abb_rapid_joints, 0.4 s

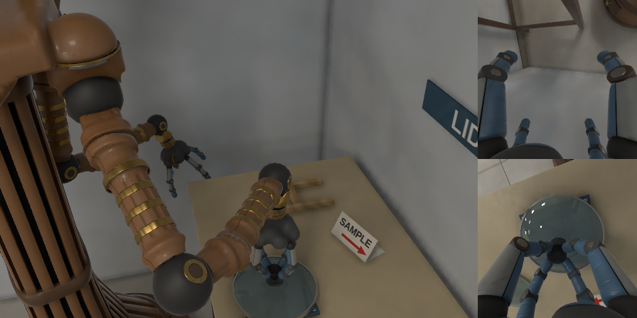R joints 95 64 -115 125 54 -93 26, 412 -443 907, -7 -8 -99, 98 20 -9, 35, tips 0 -28 178, 26 1 178, 0 27 178, -28 1 178. L joints 9 -13 10 104 14 -75 6, 504 346 702, 33 -10 -94, -85 -45 -25, 195, tips 0 110 179, 110 0 179, 0 -110 179, -110 0 179. Torso joints 469. Base. Camera -99 -1219 1911, 39 72 -57, 86 -50 -5
T_ROB_R: MoveAbsJ [95.1,64.4,-115.0,125.4,53.6,-92.8,25.7], vmax, fine, tool0;
T_ROB_R: g_MoveTo 34.7;
T_ROB_R: Set_thumb [0.0,-27.6,178.3];
T_ROB_R: Set_index [26.3,0.8,177.9];
T_ROB_R: Set_middle [0.4,26.6,178.2];
T_ROB_R: Set_ring [-28.2,0.7,178.4];
T_ROB_L: MoveAbsJ [9.1,-13.1,10.1,103.9,14.2,-74.5,5.7], vmax, fine, tool0;
T_ROB_L: g_MoveTo 195.4;
T_ROB_L: Set_thumb [0.0,109.8,178.8];
T_ROB_L: Set_index [109.8,0.0,178.8];
T_ROB_L: Set_middle [0.0,-109.8,178.8];
T_ROB_L: Set_ring [-109.8,0.0,178.8];
Set_torso [468.8];
Set_base [0.0,0.0,0.0];

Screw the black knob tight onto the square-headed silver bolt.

T_ROB_R: MoveAbsJ [95.6,63.9,-113.1,122.7,58.6,-92.2,61.2], vmax, fine, tool0;
T_ROB_R: g_MoveTo 20.1;
T_ROB_R: Set_thumb [1.0,-18.8,174.4];
T_ROB_R: Set_index [18.3,1.4,174.2];
T_ROB_R: Set_middle [0.1,17.0,173.1];
T_ROB_R: Set_ring [-15.5,-1.2,172.7];
T_ROB_L: MoveAbsJ [9.1,-13.1,10.1,103.8,14.2,-74.4,5.7], vmax, fine, tool0;
Set_base [0.0,-0.1,0.0];
